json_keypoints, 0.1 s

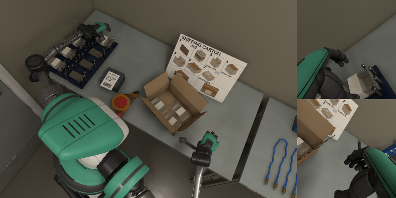R 431 -333 1059, 14 2 -99, 99 8 14, 62, tips 15 8 125, 21 86 125, 4 86 126, -13 86 122, -27 88 109. L 579 565 930, 20 4 -98, -95 -24 -21, 75, tips 15 -2 125, 24 -92 125, 6 -92 126, -10 -40 66, -21 -39 59. Base. Camera -2 -267 2122, 35 24 -91, 69 -72 8
{"right": {"points": [413.9, -334.5, 1178.1, 390.2, -336.1, 1053.5, 471.5, -329.2, 1065.2], "thumb": [14.8, 8.1, 124.7], "index": [21.1, 85.5, 125.3], "middle": [4.5, 85.6, 125.7], "ring": [-12.5, 86.1, 121.7], "little": [-27.2, 88.5, 109.4]}, "left": {"points": [555.3, 559.5, 1047.6, 534.3, 553.5, 920.3, 624.6, 576.1, 939.9], "thumb": [15.1, -1.6, 124.5], "index": [24.1, -91.8, 125.5], "middle": [6.2, -91.5, 125.7], "ring": [-9.7, -40.2, 65.6], "little": [-21.4, -39.3, 59.2]}, "base": [0.0, 0.0, 0.000]}

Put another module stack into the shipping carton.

{"right": {"points": [414.0, -334.8, 1178.0, 390.2, -336.4, 1053.4, 471.6, -329.5, 1065.1], "thumb": [14.9, 8.1, 124.7], "index": [21.1, 85.4, 125.4], "middle": [4.5, 85.8, 125.7], "ring": [-12.3, 85.8, 121.2], "little": [-27.4, 87.9, 109.5]}, "left": {"points": [553.8, 568.6, 1023.1, 533.4, 563.3, 895.7, 623.4, 586.5, 915.8], "thumb": [15.1, -1.5, 124.5], "index": [24.1, -91.9, 125.4], "middle": [6.2, -91.7, 125.8], "ring": [-9.7, -40.2, 65.5], "little": [-21.4, -39.0, 59.2]}, "base": [0.0, 0.1, 0.000]}
